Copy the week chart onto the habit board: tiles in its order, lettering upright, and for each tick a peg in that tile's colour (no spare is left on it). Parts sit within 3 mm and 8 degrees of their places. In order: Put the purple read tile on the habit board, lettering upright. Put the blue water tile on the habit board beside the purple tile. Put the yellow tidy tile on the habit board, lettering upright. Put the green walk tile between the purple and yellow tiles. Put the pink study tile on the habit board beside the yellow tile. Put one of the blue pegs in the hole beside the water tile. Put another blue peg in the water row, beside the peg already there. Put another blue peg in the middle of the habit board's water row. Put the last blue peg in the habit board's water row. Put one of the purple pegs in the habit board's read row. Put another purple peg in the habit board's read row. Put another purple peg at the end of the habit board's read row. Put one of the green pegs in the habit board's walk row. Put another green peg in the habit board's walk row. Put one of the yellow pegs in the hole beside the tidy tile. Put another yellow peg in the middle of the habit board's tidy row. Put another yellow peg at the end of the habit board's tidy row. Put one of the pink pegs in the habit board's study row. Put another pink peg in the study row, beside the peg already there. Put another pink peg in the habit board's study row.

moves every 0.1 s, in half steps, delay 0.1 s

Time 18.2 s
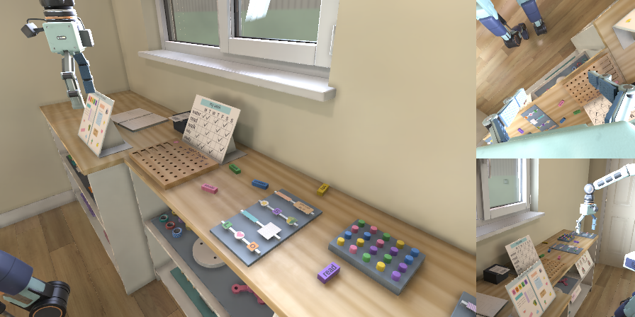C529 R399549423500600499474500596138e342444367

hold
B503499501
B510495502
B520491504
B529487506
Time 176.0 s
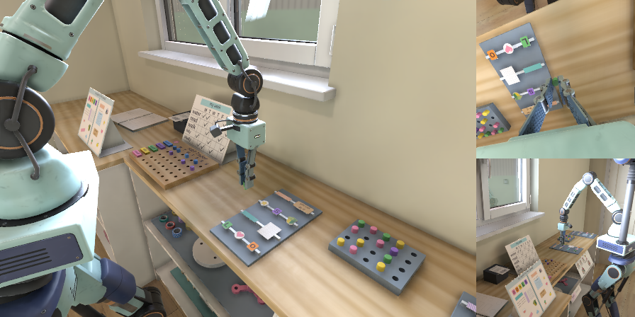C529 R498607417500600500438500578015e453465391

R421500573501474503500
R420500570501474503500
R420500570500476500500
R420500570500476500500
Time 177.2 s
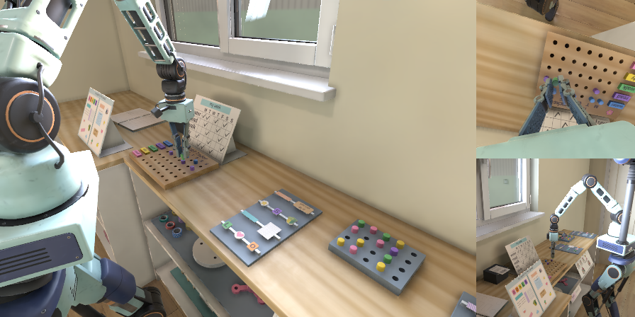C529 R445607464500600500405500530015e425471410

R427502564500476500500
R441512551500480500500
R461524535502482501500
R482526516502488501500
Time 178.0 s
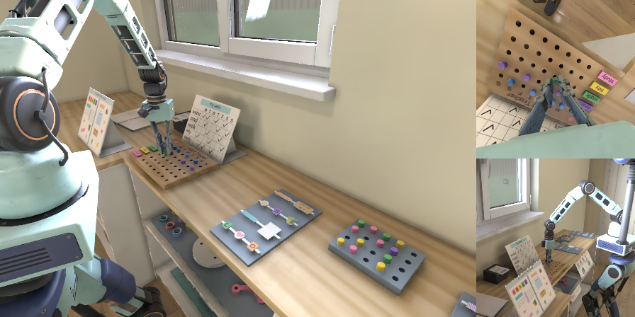C529 R430612478500600500400500510015e420479417

hold
hold
R502512501
R504522500
R503522499
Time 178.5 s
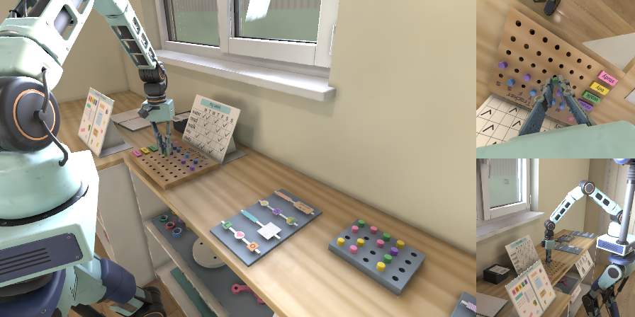C529 R430614478500600500400500510015e421481418

R500516500
R500514500
R500514500
R500514500
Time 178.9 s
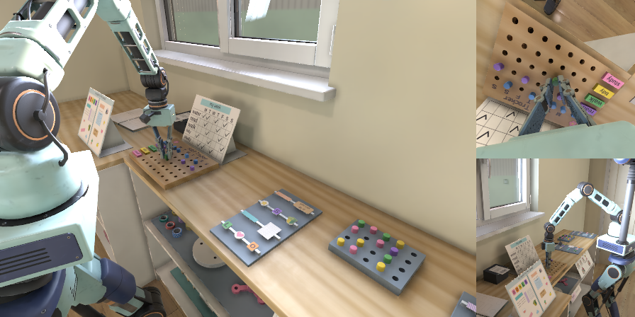C529 R430617478500600500400500510015e421482420

R500514500
hold
hold
R500502500500498500515
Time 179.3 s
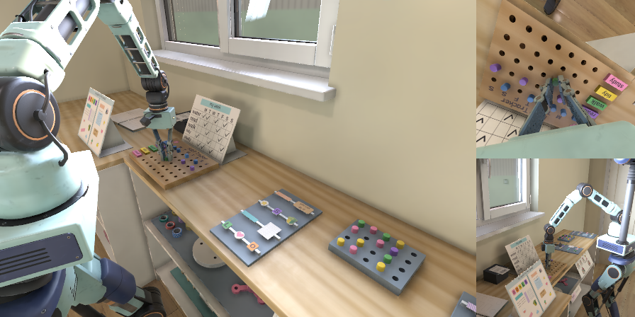C529 R430619478500600500400500510015e421484420

R500502500500498500510
R500502500500500500500
hold
R500500500
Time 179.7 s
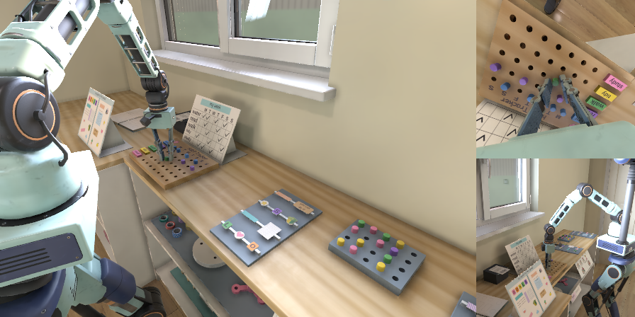C529 R430619478500600500400500509024e421483420

R500484500
R503462497
R520444485500506500500
R540442467500510500500
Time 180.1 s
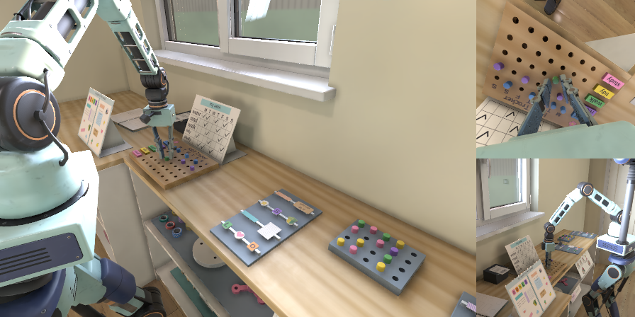C529 R431614477500600500400500510025e422478417

R563462449500514500500
R578488436498520499500
R584500432498522499500
R585500430500520500500
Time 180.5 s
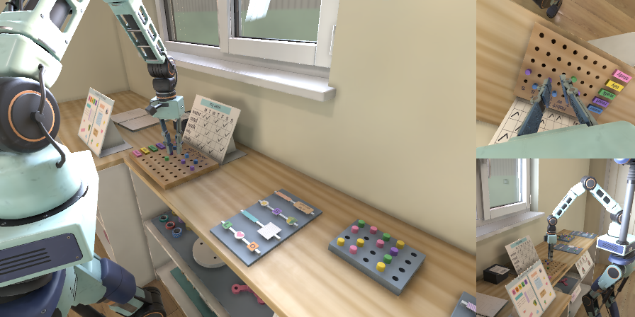C529 R445607465500600500403500523025e429470409

R585500430500520500500
R585500430498520499500
R585500430498520499500e535490474
R586500432500522500500e538492473
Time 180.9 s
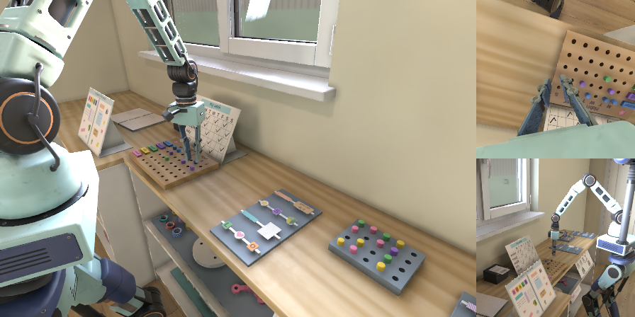C529 R464607450500600500407500537025e438467402

R586498432500522500500e542494473
R585500430498520499500e542496473
R585500430498520499500e542500473
R585500428500520500500e543502471
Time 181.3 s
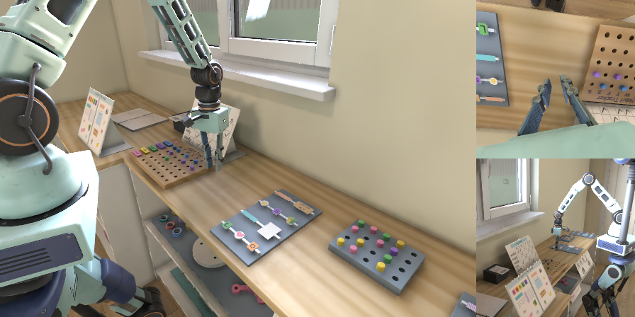C529 R482607434500600500414500552025e448466396

R585500430500522500500e543504471
R584500432498522499500
R584500432498520499500
R585500430500520500500
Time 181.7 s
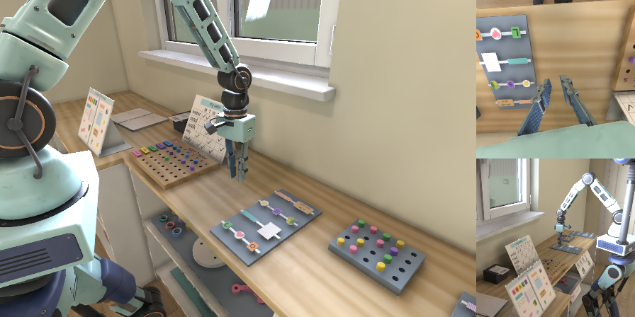C529 R501607419500600500424500565025e458467389

R585500430500520500500
R585500430501520498500
R585500430501522498500
R585498430498522499500
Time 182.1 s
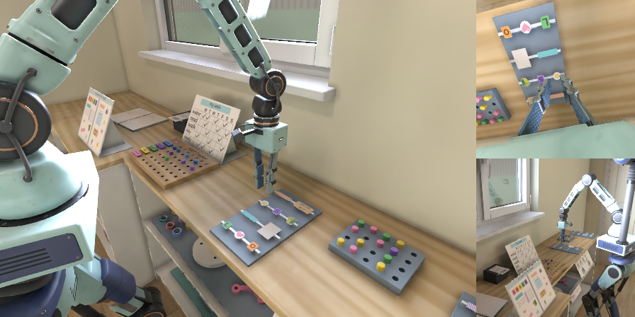C529 R520607403500600500435500576025e468471381

R587500431498520499500
R587500431501520498500
R585500430501520498500
R585500430500522500500
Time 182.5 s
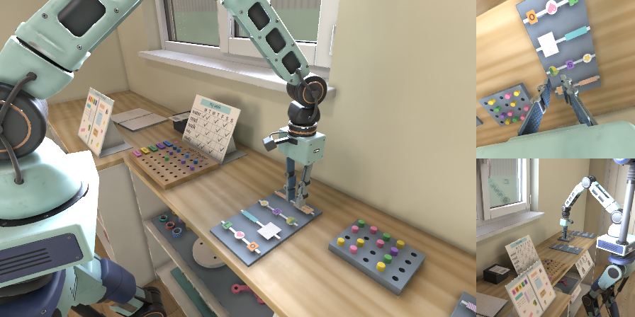C529 R539607387500600500448500586025e477477375

R584500432500522500500
R582500431501520498500
R585500430499520497500
R585500430499522497500
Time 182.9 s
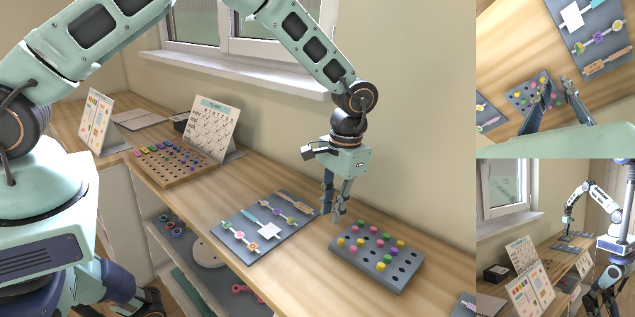C529 R557607372499600500463500593025e487487367

R585500430501522498500
R579502432501520498500
R565514445501518498500
R546524465501514498500
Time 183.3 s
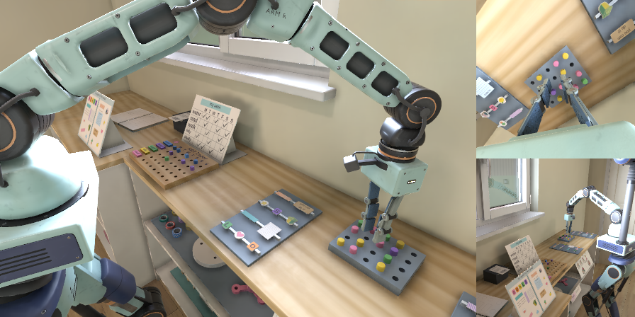C529 R575607357500600500478500598025e496501359

R523526482499510497500
R509520495
R502510501
hold
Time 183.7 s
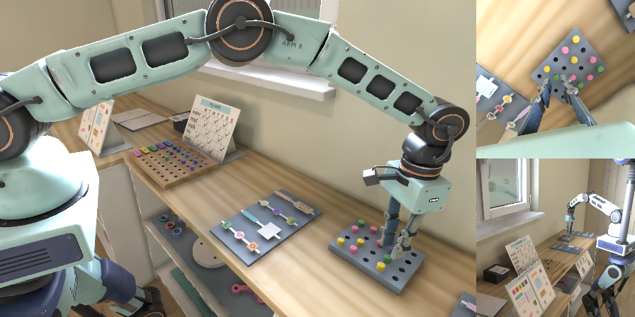C529 R579612353500600500484500599025e498507357

R500500500500500500500
hold
hold
R500514500
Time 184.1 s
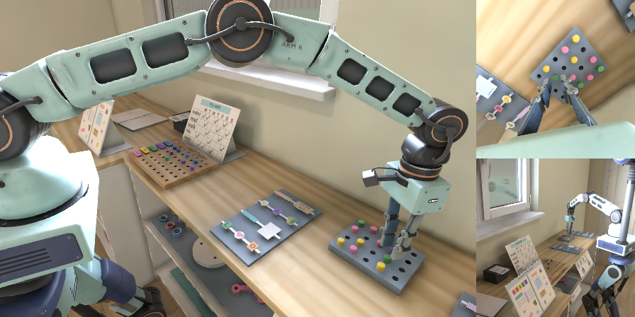C529 R579612354500600500484500599025e498507357

R500526500
R500528500
R500520500
R500518500
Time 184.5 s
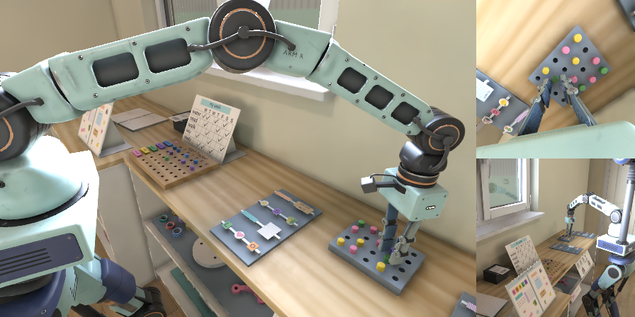C529 R579617354500600500484500599025e499510357

R500518500
R500512500
hold
R500500500500500500490
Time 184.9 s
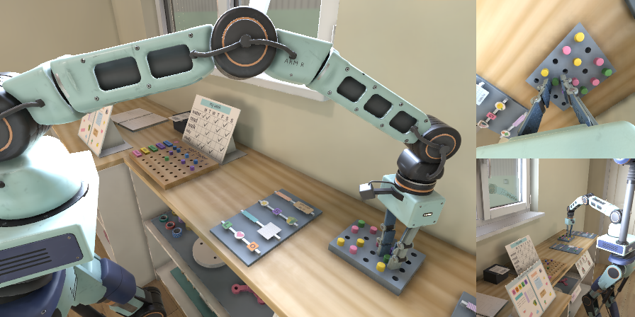C529 R579620354500600500484500599025e500512357

R500500500500500500484
hold
hold
hold
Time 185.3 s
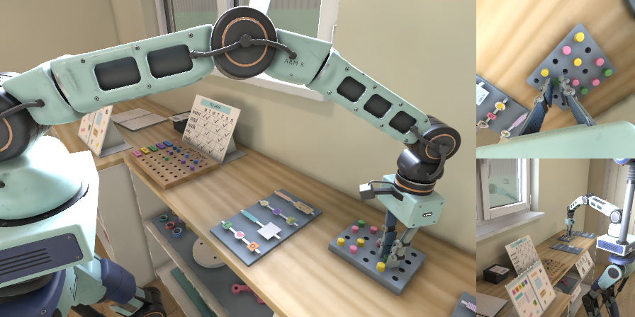C529 R579620354500600500484500599015e500512357

hold
hold
R500490500
R500478500
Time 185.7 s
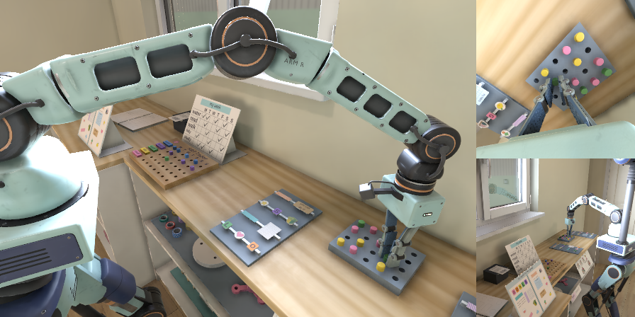C529 R579619354500600500484500599015e499511357

R500466500e493480506
R498462499e493478506
R500464500e494480504
R500472500
